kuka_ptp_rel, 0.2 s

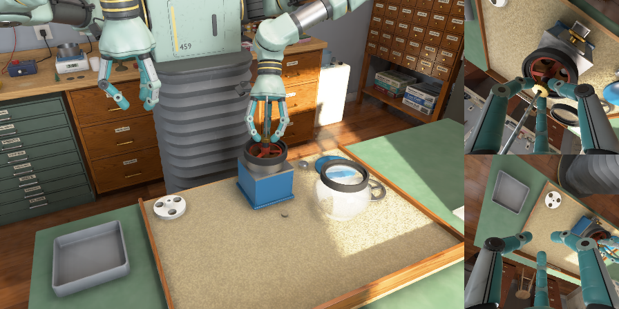R joints 111 40 -90 95 -119 128 98, 498 -223 1137, 0 0 -100, -5 100 0, 36, tips 0 -26 147, 22 13 147, -22 13 147. L joints 110 29 -120 133 -141 68 -112, 452 67 968, 42 -22 -88, -78 41 -47, 27, tips 0 21 147, 19 -11 147, -19 -11 147. Torso joints 380. Base. Camera 1120 -246 1393, -80 26 -55, 33 94 -3

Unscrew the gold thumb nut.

R: GRIP(36.0)
L: PTP_REL {A1 -0.40, A2 -2.00, A3 0.85, A4 0.17, A5 -1.57, A6 4.68, A7 5.52}
L: GRIP(10.3)
L: SET_thumb({thumb_x 0.0, thumb_y 2.5, thumb_z -0.6})
L: SET_index({index_x 2.1, index_y -0.9, index_z -1.5})
L: SET_middle({middle_x -1.3, middle_y -1.3, middle_z -0.8})
